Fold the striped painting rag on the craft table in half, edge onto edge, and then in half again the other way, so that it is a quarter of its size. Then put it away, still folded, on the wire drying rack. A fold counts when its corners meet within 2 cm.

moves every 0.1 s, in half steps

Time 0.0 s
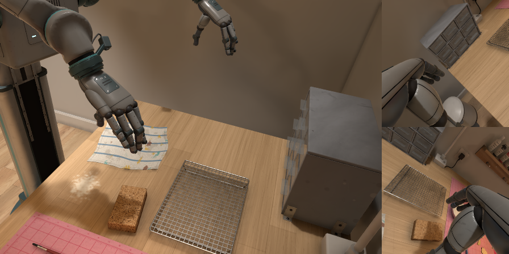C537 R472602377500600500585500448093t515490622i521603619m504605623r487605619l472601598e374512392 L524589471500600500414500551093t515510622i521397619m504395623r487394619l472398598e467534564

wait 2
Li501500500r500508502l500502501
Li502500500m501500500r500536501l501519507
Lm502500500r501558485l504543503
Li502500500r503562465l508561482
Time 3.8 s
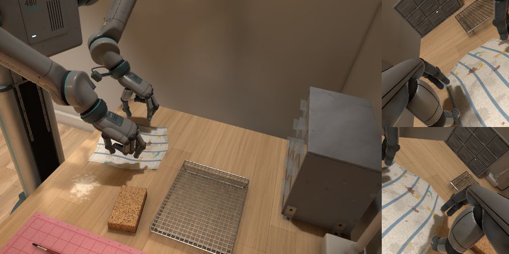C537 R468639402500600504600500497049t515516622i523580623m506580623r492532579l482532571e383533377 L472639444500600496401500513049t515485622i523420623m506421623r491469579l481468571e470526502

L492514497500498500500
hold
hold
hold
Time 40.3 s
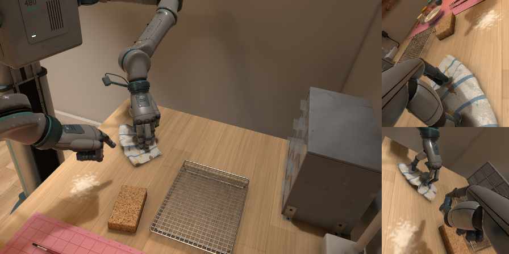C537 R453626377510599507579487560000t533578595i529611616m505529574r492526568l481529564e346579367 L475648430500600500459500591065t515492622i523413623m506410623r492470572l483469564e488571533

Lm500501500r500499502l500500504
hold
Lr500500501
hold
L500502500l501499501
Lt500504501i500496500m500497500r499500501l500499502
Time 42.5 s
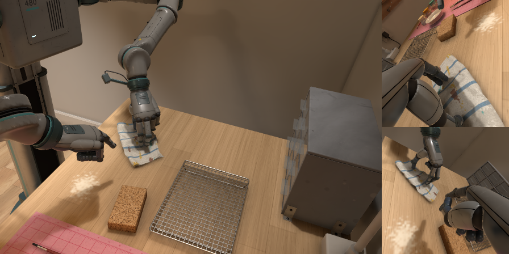C537 R453626377510599507579487560000t533578595i529611616m505529574r492526568l481529564e346579367 L475646430500600500459501591069t515495622i524412623m506411623r491468578l481468571e488570533

L489490489501496501500t500491500i500506500m500511500
L487496487t500493500i500505500m500505500
L487498487500498500500t500494500i500505500m500503500
L489498489500496500500t500502500i500503500m500503500l501500500
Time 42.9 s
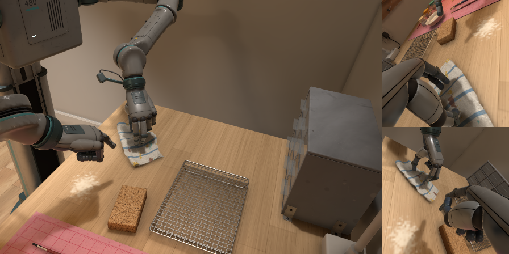C537 R453626377510599507579487560000t533578595i529611616m505529574r492526568l481529564e346579367 L473644428500600500457500591049t515485622i524420623m506422623r491468578l481468571e488569529

L491500492t500505500m500501500
L496500496t499499500i500501500
L499502499t499497500i500501500
L500504500
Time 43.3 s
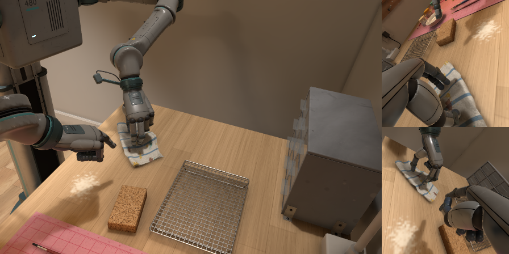C537 R453626377510599507579487560000t533578595i529611616m505529574r492526568l481529564e346579367 L471644426499600500456500590047t515485622i524422623m506423623r491469578l482468570e488569528

Lt500499500i500502500m500501500
Lt501492499i500506500m500505499r500501497l501500498
Lt500499500i500501500m500501500r500500499l500499500
Li500499500m500499500
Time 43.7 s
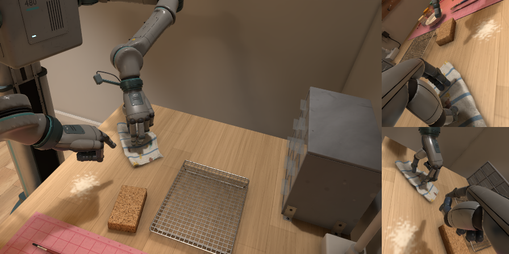C537 R453626377510599507579487560000t533578595i529611616m505529574r492526568l481529564e346579367 L471644426499600500456500590040t515480622i524426623m506425622r491469577l482468569e488569528

L499502499r500500501
L496506496503500500500t500501500i500498500
L493510493
L496514496501498499500
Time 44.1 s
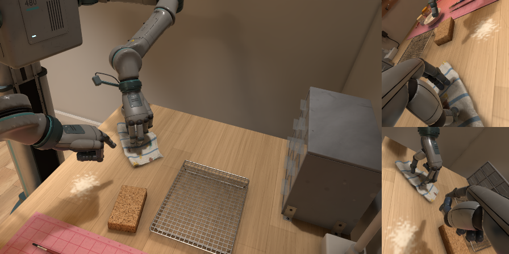C537 R453626377510599507579487560000t533578595i529611616m505529574r492526568l481529564e346579367 L470645426499600501456499590044t515482622i524423623m506423623r491469578l481467570e488570526

L499516499
L500512500
L500508500
L500508500
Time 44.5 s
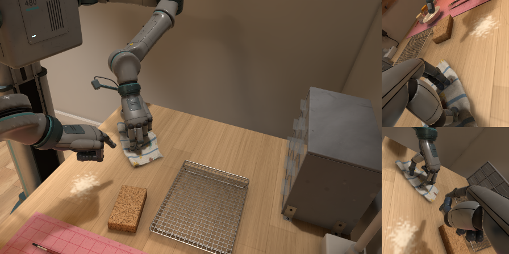C537 R453626377510599507579487560000t533578595i529611616m505529574r492526568l481529564e346579367 L470648425500600501455499589043t515482622i524423623m506424622r491469578l481467570e488571525

hold
Lm500499501
L500510500m500498501
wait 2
Lt500492501i500508500m500507501
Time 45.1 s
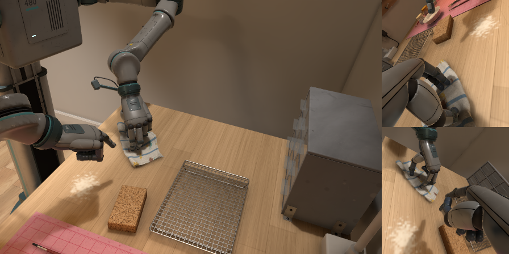C537 R453626377510599507579487560000t533578595i529611616m505529574r492526568l481529564e346579367 L470648425501600501455499589044t515483622i524423623m506424623r491469578l481467570e488571524

Lt500488500i500512500m500511500
L500510503i500512500m500511500
Lt501493500i500506500m500506500
Li500503500m500503500
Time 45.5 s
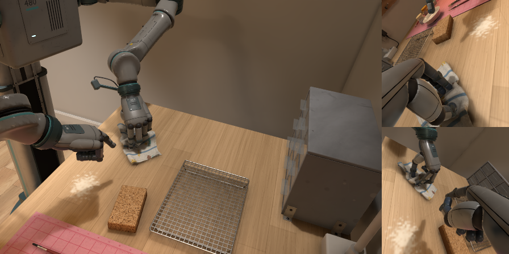C537 R453626377510599507579487560000t533578595i529611616m505529574r492526568l481529564e346579367 L470647425500600501455499589023t515473622i524435623m506435623r491469578l481467570e488571525

Lt500497500
Lt500496500
Lt501494498i500504499m500503499r500500499
Lt502487496i499508498m500506498r500501496l501501497
Lt502482494i499510498m500509497l502501496
Li499508498r500501496
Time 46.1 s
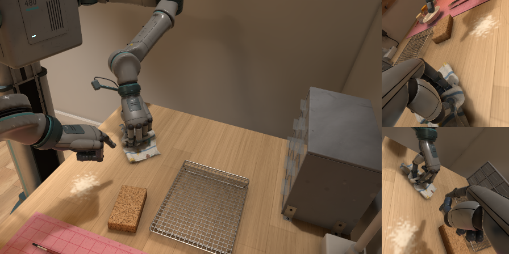C537 R453626377510599507579487560000t533578595i529611616m505529574r492526568l481529564e346579367 L470648425500600501455499589006t516462619i523442622m506441621r491469576l482468568e488571525

Lt501493498r500501496l502500496
Lt500498500m500502500r500501496l501500496
Lt500501501i500502500m500500501r500501496
Lt500503502i500501500m500499501r500501496l501501496
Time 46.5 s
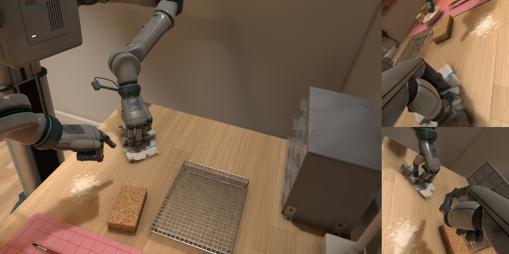C537 R453626377510599507579487560000t533578595i529611616m505529574r492526568l481529564e346579367 L470648425500600501455499589001t516460619i523444621m506443621r491471572l483468562e488571525

Lt500504502m500499501r500501496
Lt500502501m500500501r500500496l500500499
Lt500502501r500499498l500500502
Lt506493500i498501500m499496502
Lt507491499m499496502
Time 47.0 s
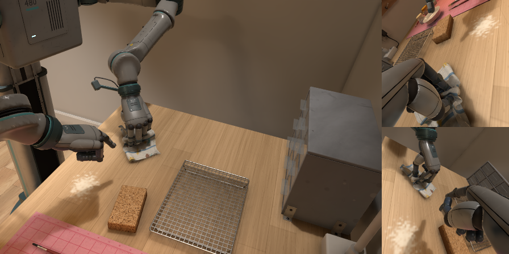C537 R453626377510599507579487560000t533578595i529611616m505529574r492526568l481529564e346579367 L470648425500600501455499589002t516461620i523444621m506444621r492470569l483469561e488571525

Lt506490498
Lt505491497m499497501
hold
Lm499497501
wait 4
L500494500500500500500
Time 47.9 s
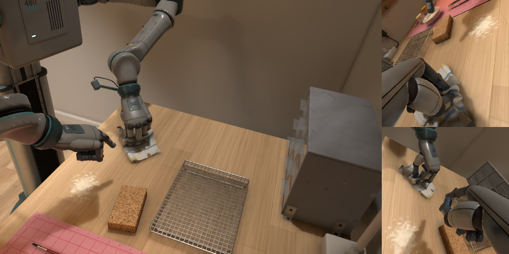C537 R453626377510599507579487560000t533578595i529611616m505529574r492526568l481529564e346579367 L470648425500600501455499590000t519457620i522442622m505442621r492470570l483469561e488571525

L501484501
L503478500
L500474500499500501500
L500470500
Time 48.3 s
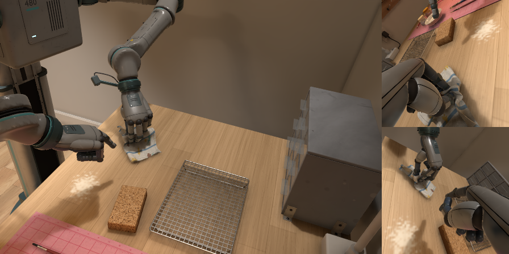C537 R453626377510599507579487560000t533578595i529611616m505529574r492526568l481529564e346579367 L470644425500600501455499589001t520456620i522441622m504440623r492470570l483469561e488569526

L500470500
L500482500
L500494500
hold
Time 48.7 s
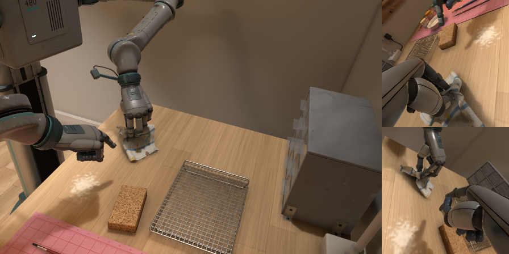C537 R453626377510599507579487560000t533578595i529611616m505529574r492526568l481529564e346579367 L470639425500600500455500590001t520456620i522441622m504440623r492470570l483469561e488566526

hold
L506482494501496499500
L513464487500494497500
L520458477497492497500e499486487
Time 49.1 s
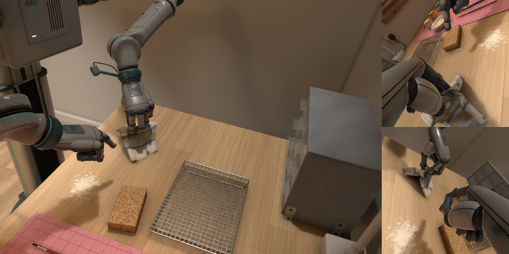C537 R453626377510599507579487560000t533578595i529611616m505529574r492526568l481529564e346579367 L471636424501600500453500588001t520456620i522441622m504440623r492470570l483469561e488564525

L525462472497490497500
L531470466497486497500
L537472460497484497500
L538478459496484499500
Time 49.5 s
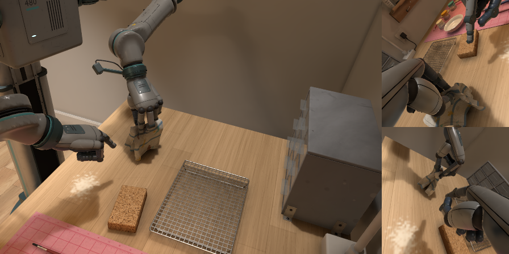C537 R453626377510599507579487560000t533578595i529611616m505529574r492526568l481529564e346579367 L479628416503600498444503583001t520456620i522441622m504440623r492470570l483469561e488561520

L537484460494484497500
L537488463496484496500e496502467
L537492463496486496500e496506467
L535494462496486496500e494504466
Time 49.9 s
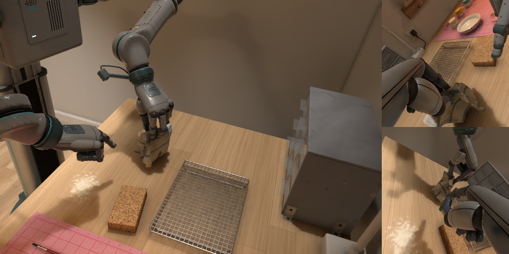C537 R453626377510599507579487560000t533578595i529611616m505529574r492526568l481529564e346579367 L487625407505600495435507576001t520456620i522441622m504440623r492470570l483469561e487561513

L531496466496486496500e494504469
L518498482
hold
L500500500
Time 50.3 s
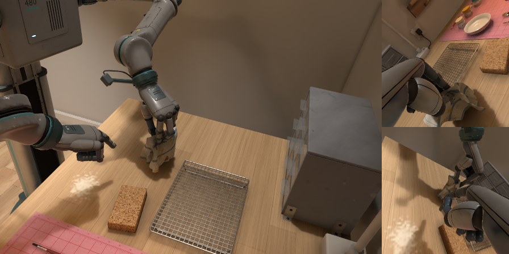C537 R453626377510599507579487560000t533578595i529611616m505529574r492526568l481529564e346579367 L491625404507600495431509572001t520456620i522441622m504440623r492470570l483469561e486561509

hold
hold
hold
hold
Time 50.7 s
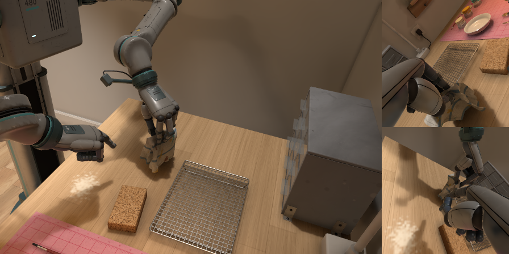C537 R453626377510599507579487560000t533578595i529611616m505529574r492526568l481529564e346579367 L491625404507600494431509572001t520456620i522441622m504440623r492470570l483469561e486561509

hold
hold
hold
hold
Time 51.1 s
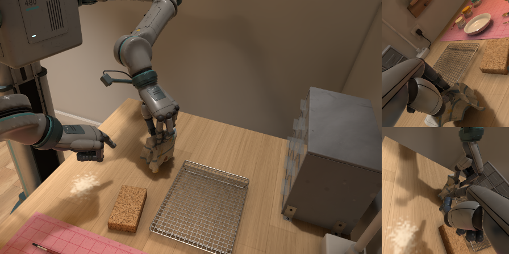C537 R453626377510599507579487560000t533578595i529611616m505529574r492526568l481529564e346579367 L491625404507600494431509572001t520456620i522441622m504440623r492470570l483469561e486561509

hold
L490512513490498490500
L479526524479498479500
L470532530473500476500
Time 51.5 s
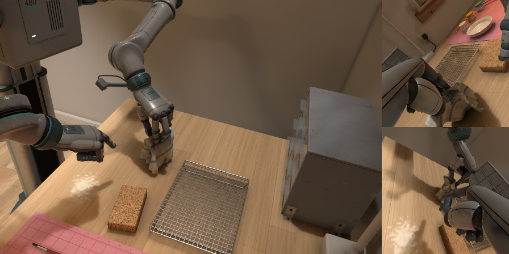C537 R453626377510599508579487560000t533578595i529611616m505529574r492526568l481529564e346579367 L488628407517597485432523570001t520456620i522441622m504440623r492470570l483469561e487563512

L466532534474502477500
L463534537476500479500
L462536538477500480500e502554527
L461538540482500482500e499556521
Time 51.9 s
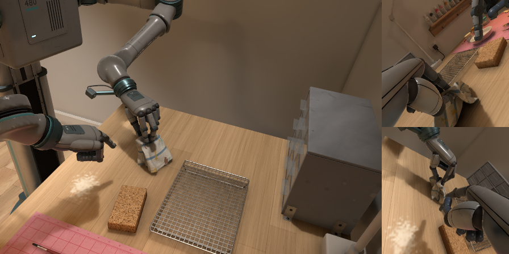C537 R453626377510599508579487560000t533578595i529611616m505529574r492526568l481529564e346579367 L481635414532589468438545565001t520456620i522441622m504440623r492470570l483469561e488572518

L462538538484500485500e496554518
L463536537489500489500e494546514
L465536536491500492500e494538511
L469534531494500494500e496520499
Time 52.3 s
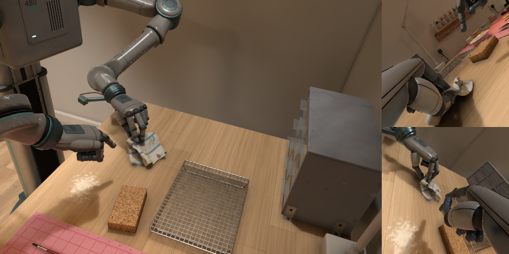C537 R453626377510599507579487560000t533578595i529611616m505529574r492526568l481529564e346579367 L473643422539584461442555561001t520456620i522441622m504440623r492470570l483469561e487582522

L476528527e499496484
L486516514499500499500e501490487
L496506504
hold
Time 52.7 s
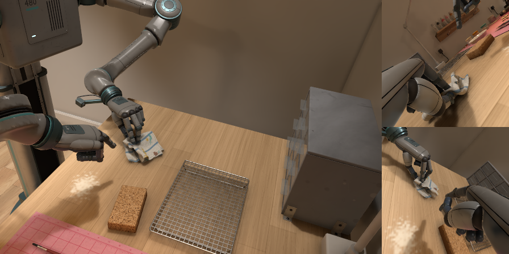C537 R453626377510599507579487560000t533578595i529611616m505529574r492526568l481529564e346579367 L470646424539583460443556560001t520456620i522441622m504440623r492470570l483469561e487582520

hold
L500498500t495512502i502494501m502496500r500499503l499499505
L500496500t493531501i503481500m502484500
L500494500t493536500i503477500m502483500r500499503
L499494501t497520500i501486500r500499503l500499502
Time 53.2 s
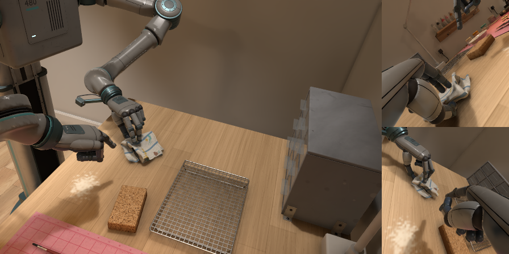C537 R453626377510599507579487560000t533578595i529611616m505529574r492526568l481529564e346579367 L470645424540582460443557560035t515477621i524426623m506427623r492469573l482469566e487581520

L497496503i500496500m500495500r499499503l500499502
L496492507501500501500t501503500i499502500l500499502
L494474514503502503500t501503500r500500502l500499502
L494456520504506504500t501501500
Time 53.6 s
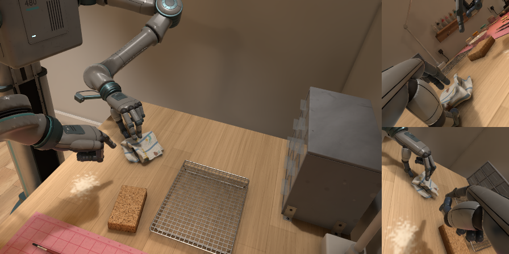C537 R453626377510599508579487560000t533578595i529611616m505529574r492526568l481529564e346579367 L470642426538583460443555561047t515484621i524422623m506422623r491468576l481467568e487579522

L507450524511516508500t500499501r500500501
L521452524517524514500t500498501r500500501l501500503
L533462521521528515500
L538472515521530515500
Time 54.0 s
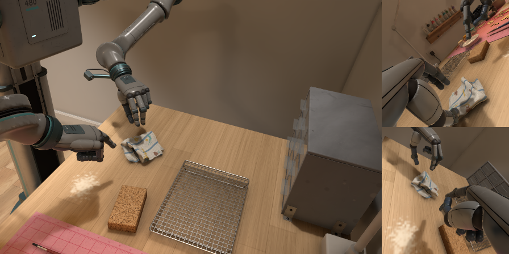C537 R453626377510599508579487560000t533578595i529611616m505529574r492526568l481529564e346579367 L472633430527589464448545572046t515484622i524423623m506422623r491468578l482467569e487562535

L542480514518532513500t500499500
L544486515518532510500
L548492517517534508500
L548496517514536506500
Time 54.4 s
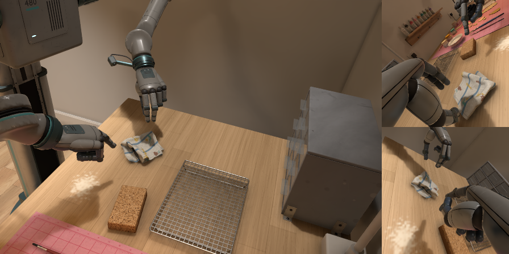C537 R453626377510599508579487560000t533578595i529611616m505529574r492526568l481529564e346579367 L482629435511596474467528590045t515483622i524423623m506422623r491468578l482467570e483548544

L547498515513536504500e480436486
L547500515511536506500e477424458
L550502515510536504500e471416429
L550502515510536501500
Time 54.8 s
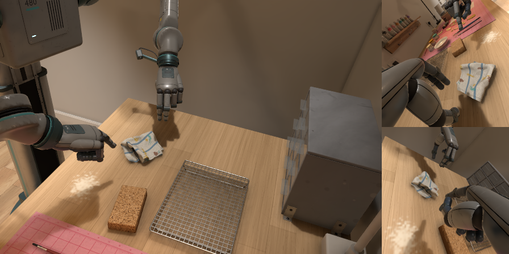C537 R453626377510599507579487560000t533578595i529611616m505529574r492526568l481529564e346579367 L492630439501598480492520598045t515483622i524423623m506422623r491468578l482467570e478533536

L551504517511536500500e473446405
L545506517508534500500e481470414
L526504511506522500500
hold
